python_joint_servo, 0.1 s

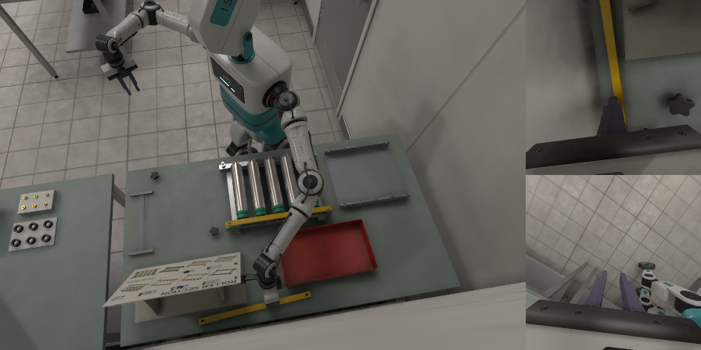R joints 86 72 -73 104 -87 104 -51, 419 -390 1018, -1 0 -100, -99 11 1, 30. L joints 76 66 -88 51 72 -63 -34, 519 705 875, 19 37 -91, -41 -81 -42, 0. Torso joints 382. Base. Camera 579 741 2127, -27 -34 -90, -77 64 -1
right.servo_j([1.506, 1.254, -1.269, 1.821, -1.527, 1.815, -0.893])
right.gripper.move(0.030)
left.servo_j([1.323, 1.145, -1.531, 0.894, 1.250, -1.094, -0.601])
left.gripper.move(0.000)
torso.move(0.382)
base.move(0.000, 0.000, 0.000)

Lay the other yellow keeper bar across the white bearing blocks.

right.servo_j([1.507, 1.251, -1.268, 1.821, -1.527, 1.817, -0.891])
left.servo_j([1.311, 1.188, -1.533, 0.965, 1.242, -1.110, -0.546])
